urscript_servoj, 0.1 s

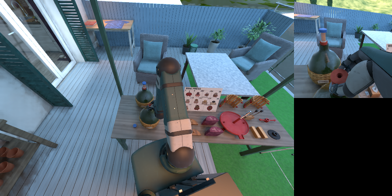R joints 9 49 139 -60 48, 507 -34 1027, 45 38 -80, 70 -71 5, 35, tips 15 19 125, 21 70 125, 5 69 125. Torso joints 858. Base. Head -17 52. Camera 13 151 1804, 59 -18 -78, -29 -96 0
servoj([0.1548, 0.8550, 2.4259, -1.0526, 0.8443])
rq_move(161)
set_thumb([0.015, 0.019, 0.125])
set_index([0.021, 0.070, 0.125])
set_middle([0.005, 0.069, 0.125])
set_torso([0.858])
set_base([0.000, 0.000, 0.0000])
set_head([-0.2990, 0.9017])

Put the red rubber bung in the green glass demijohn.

servoj([0.1538, 0.8778, 2.4149, -1.0648, 0.8453])
rq_move(200)
set_thumb([0.016, 0.027, 0.123])
set_index([0.021, 0.065, 0.124])
set_middle([0.005, 0.067, 0.125])
set_base([0.000, 0.000, -0.0003])
set_head([-0.2976, 0.9014])
